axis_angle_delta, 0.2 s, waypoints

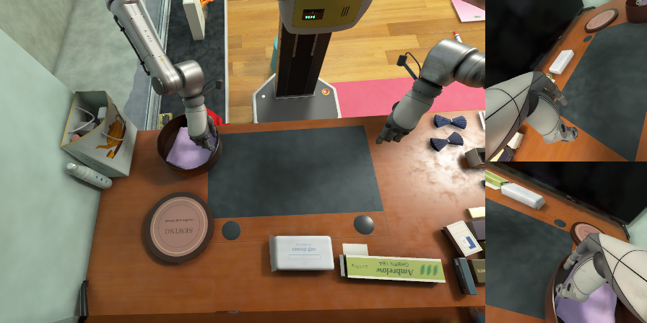R 497 -408 78, 3 20 -98, 99 -14 0, 20, tips 14 26 134, 16 76 136, 6 47 80, -11 44 72. L 541 120 154, 0 0 -100, -82 57 0, 32, tips 13 -18 134, 16 -83 136, 6 -47 80, -11 -43 72. Camera 882 -266 856, -36 -5 -93, 3 100 -7

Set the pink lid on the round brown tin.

right position: 0.3 -0.9 1.5; gripper: 1.6; thumb: 0.0 0.1 0.0; index: 0.0 -0.4 0.0; middle: 0.1 0.0 -0.1; ring: 0.0 0.0 -0.1
left position: 0.0 0.0 0.0; rotation: -0.25 -0.64 -0.73 0.7; gripper: 3.1; thumb: 0.0 0.0 0.0; index: 0.0 0.0 0.0; middle: 0.0 0.0 0.0; ring: 0.0 0.1 -0.1
